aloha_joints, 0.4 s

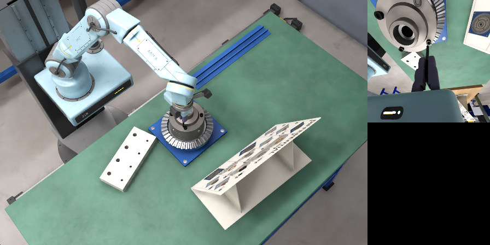R joints -32 33 -25 81 -144 -81 -59, 597 156 198, 2 -2 -100, 100 -2 2, 5. Torso joints 490. Base. Camera 1176 -290 1453, -39 30 -87, 66 75 -4
[-0.559, 0.578, -0.432, 1.415, -2.519, -1.407, -1.036, 0.07, 0.490, 0.000, 0.000, 0.000]

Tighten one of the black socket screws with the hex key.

[-0.533, 0.597, -0.400, 1.379, -2.502, -1.434, -1.106, 0.00, 0.490, 0.000, 0.000, 0.000]
